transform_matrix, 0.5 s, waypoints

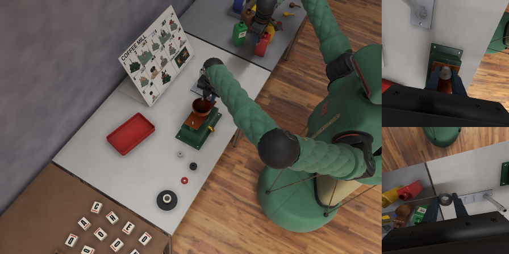R 509 -303 241, 0 0 -100, 38 93 0, 34. L 687 2 142, 0 0 -100, -93 38 0, 26. Camera 691 897 1384, 4 -51 -86, -99 -15 4
right matrix: -0.927 0.375 -0.001 0.509 0.375 0.927 0.001 -0.303 0.001 0.001 -1.000 0.241; gripper: 0.034
left matrix: -0.376 -0.927 -0.003 0.687 -0.927 0.376 -0.001 0.002 0.003 0.003 -1.000 0.142; gripper: 0.026

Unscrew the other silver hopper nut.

right matrix: -0.927 0.375 -0.001 0.509 0.375 0.927 0.000 -0.303 0.001 -0.001 -1.000 0.242; gripper: 0.000
left matrix: 0.340 -0.941 -0.002 0.687 -0.941 -0.340 0.001 0.002 -0.001 0.002 -1.000 0.142; gripper: 0.000
